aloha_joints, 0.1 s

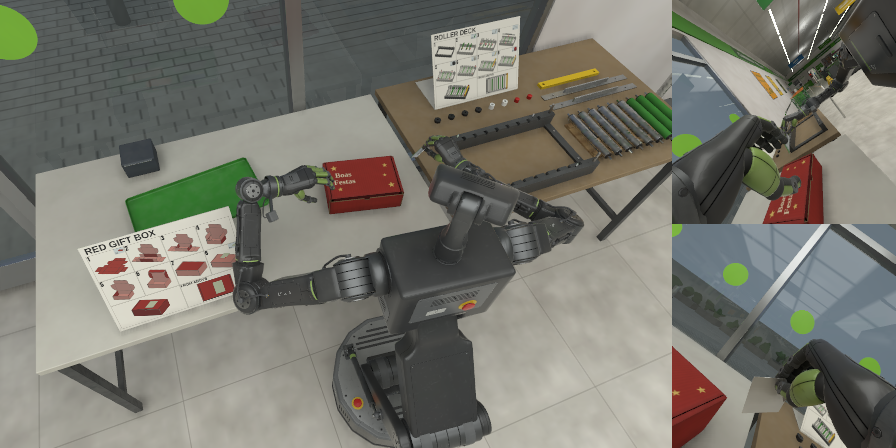R joints 28 59 -40 124 -12 -32 73, 538 -187 203, 75 26 -61, 58 20 79, 0, tips 15 43 123, 20 52 125, 4 51 125, -12 50 121, -27 49 110. L joints 24 53 9 112 126 -83 -42, 365 225 291, 8 -61 -79, -11 78 -62, 52, tips 15 -14 124, 21 -81 125, 4 -81 125, -12 -81 122, -27 -83 109. Torso joints 375. Base. Camera -412 398 1319, 53 -15 -83, -24 -97 2
[0.417, 0.923, 0.151, 1.957, 2.201, -1.447, -0.733, 0.54, 0.015, -0.014, 0.124, 0.021, -0.081, 0.125, 0.004, -0.081, 0.125, -0.012, -0.081, 0.122, -0.027, -0.083, 0.109, 0.484, 1.032, -0.700, 2.169, -0.217, -0.557, 1.276, 0.00, 0.015, 0.043, 0.123, 0.020, 0.052, 0.125, 0.004, 0.051, 0.125, -0.012, 0.050, 0.121, -0.027, 0.049, 0.110, 0.375, 0.000, 0.000, 0.000]

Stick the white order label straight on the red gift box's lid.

[0.417, 0.922, 0.152, 1.957, 2.201, -1.447, -0.733, 0.54, 0.015, -0.013, 0.124, 0.021, -0.080, 0.126, 0.004, -0.080, 0.125, -0.012, -0.082, 0.122, -0.027, -0.083, 0.109, 0.484, 1.032, -0.700, 2.169, -0.216, -0.558, 1.276, 0.00, 0.018, 0.052, 0.120, 0.020, 0.042, 0.121, 0.004, 0.048, 0.123, -0.012, 0.049, 0.121, -0.027, 0.050, 0.110, 0.375, 0.000, 0.000, 0.000]
